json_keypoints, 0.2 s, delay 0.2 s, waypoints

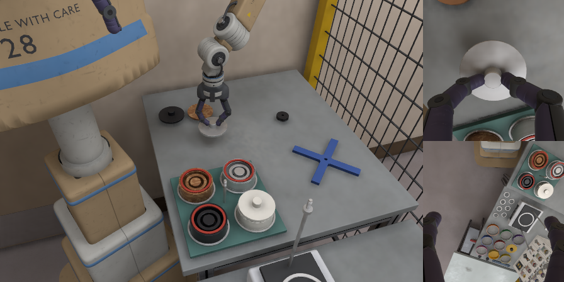R 282 -35 573, 0 0 -100, 0 100 0, 126, tips 0 -74 146, 0 74 147. L 51 381 80, 0 0 -100, 67 74 0, 17, tips 0 16 146, 0 -18 147. Base. Camera 660 -111 740, -57 45 -69, 63 78 -1
{"right": {"points": [281.9, -34.7, 692.6, 281.7, -108.1, 572.8, 281.7, 38.0, 572.4], "thumb": [0.0, -74.4, 146.1], "index": [0.0, 73.6, 146.7]}, "left": {"points": [51.6, 381.4, 200.5, 63.6, 395.0, 80.4, 38.4, 367.3, 80.6], "thumb": [0.0, 16.5, 146.1], "index": [0.0, -17.6, 146.6]}, "base": [0.0, 0.0, 0.000]}

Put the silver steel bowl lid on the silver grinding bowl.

{"right": {"points": [282.3, -34.8, 692.2, 282.1, -108.0, 572.3, 282.1, 38.1, 572.1]}, "left": {"points": [117.0, 367.0, 220.5, 124.0, 375.2, 100.4, 109.1, 358.4, 100.5], "thumb": [0.0, 2.1, 139.2], "index": [0.0, 4.8, 137.1]}, "base": [0.0, 0.1, -0.001]}
